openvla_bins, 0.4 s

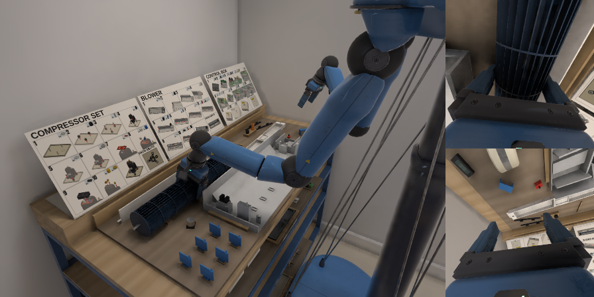R 430 -239 1425, -29 67 68, -69 34 -63, 94. L -126 147 1044, -24 77 60, -79 -51 34, 93. Base. Camera 666, -2 -89 -46

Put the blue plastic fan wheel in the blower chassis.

128 128 128 128 128 128 255 128 128 128 128 128 128 221 128 128 128
